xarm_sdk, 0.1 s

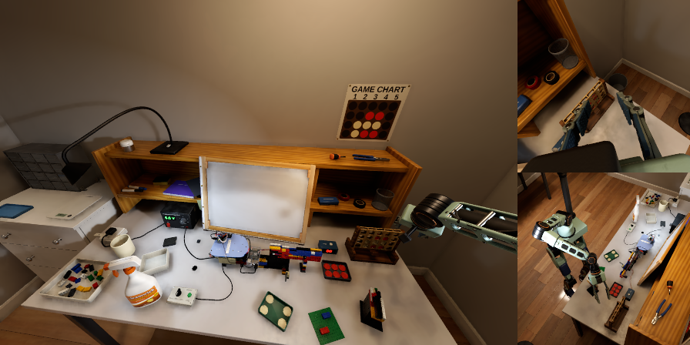R 660 -200 299, 59 -25 -77, -37 -93 1, 60. Base. Head 22 30. Camera 3 168 826, 80 33 -50, 38 -93 0
arm.set_servo_cartesian([659.6, -200.2, 299.2, 179.2, -39.9, -21.3])
arm.set_gripper_position(371)
base.move(0.0, 0.0, 0.0)
head.move(22.1, 30.1)

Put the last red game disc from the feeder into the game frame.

arm.set_servo_cartesian([647.7, -202.9, 300.2, 179.7, -39.5, -19.1])
base.move(-0.1, 0.0, 0.0)
